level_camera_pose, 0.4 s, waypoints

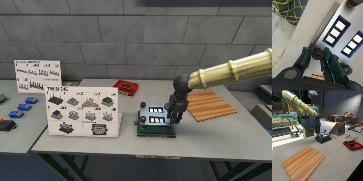R 205 522 417, 0 100 0, -23 0 97, 31. Base. Camera 659, 0 62 79, 100 0 0
R551630354500600500477500597031 B500500500

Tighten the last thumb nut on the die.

R552630354500600500513500599020
